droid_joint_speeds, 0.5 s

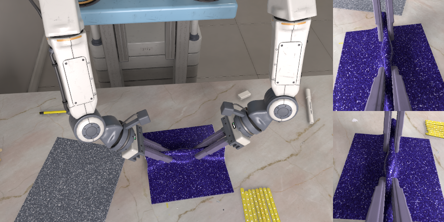R joints -6 63 96 73 48 29, 715 33 790, -4 71 -71, 100 5 0, 10. L joints 14 62 99 62 51 24, 711 120 789, 3 -71 -71, -100 -5 0, 11. Torso joints 704. Camera 1120 -5 1475, -63 6 -78, 9 100 0

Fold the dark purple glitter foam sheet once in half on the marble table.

[0.00, -0.06, 0.03, -0.02, 0.01, 0.03, 0.94, 0.00, -0.05, 0.03, -0.01, 0.01, 0.02, 0.94, 0.001]
